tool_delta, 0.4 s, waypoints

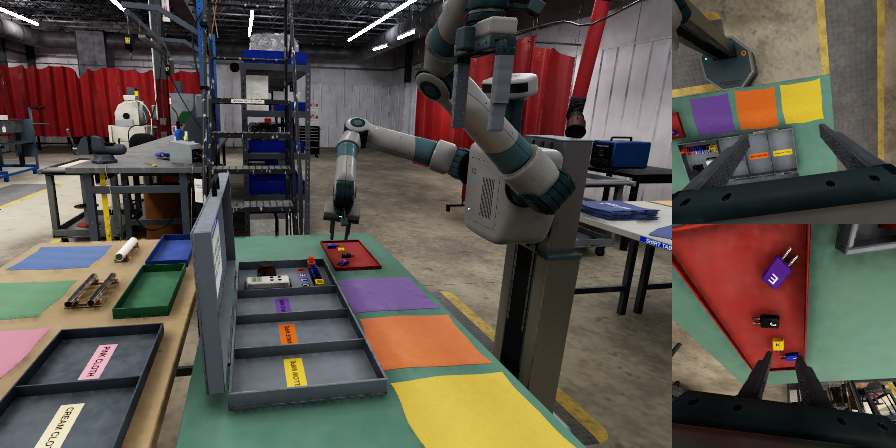R 21 461 1647, -5 79 61, -99 -10 4, 42. L 252 11 821, 0 100 0, 19 0 -98, 128. Base. Camera 537, 0 24 97, 100 -2 0

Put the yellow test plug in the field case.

R488491524500486483500 L500500500 B500500500
